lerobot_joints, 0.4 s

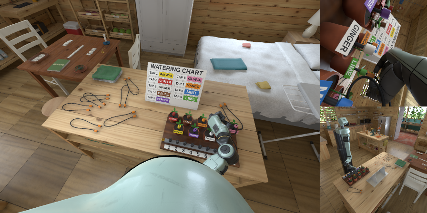R joints 40 -2 115 56 -56 -129, 594 -244 972, 79 -53 -30, 57 82 4, 11, tips 22 35 129, 24 77 131, 8 52 89, -13 49 80. Torso joints 655. Base. Camera 102 18 1628, 59 15 -79, 25 -97 0
{"j1.pos": 40.3, "j2.pos": -2.4, "j3.pos": 114.8, "j4.pos": 55.5, "j5.pos": -55.9, "j6.pos": -128.9, "grip.pos": 9, "thumb_x.pos": 22.1, "thumb_y.pos": 35.2, "thumb_z.pos": 128.7, "index_x.pos": 23.6, "index_y.pos": 77.5, "index_z.pos": 130.7, "middle_x.pos": 8.2, "middle_y.pos": 52.1, "middle_z.pos": 89.0, "ring_x.pos": -13.3, "ring_y.pos": 48.9, "ring_z.pos": 79.7, "t1.pos": 655.0, "forward.pos": 0.0, "left.pos": 0.0, "turn_left.pos": 0.0}

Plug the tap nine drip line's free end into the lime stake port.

{"j1.pos": 40.5, "j2.pos": -1.6, "j3.pos": 115.6, "j4.pos": 55.2, "j5.pos": -57.5, "j6.pos": -127.2, "grip.pos": 9, "thumb_x.pos": 22.5, "thumb_y.pos": 34.9, "thumb_z.pos": 128.7, "index_x.pos": 24.0, "index_y.pos": 78.0, "index_z.pos": 130.0, "middle_x.pos": 8.2, "middle_y.pos": 52.1, "middle_z.pos": 89.1, "ring_x.pos": -13.3, "ring_y.pos": 48.9, "ring_z.pos": 79.8, "t1.pos": 655.0, "forward.pos": 0.0, "left.pos": 0.0, "turn_left.pos": 0.0}
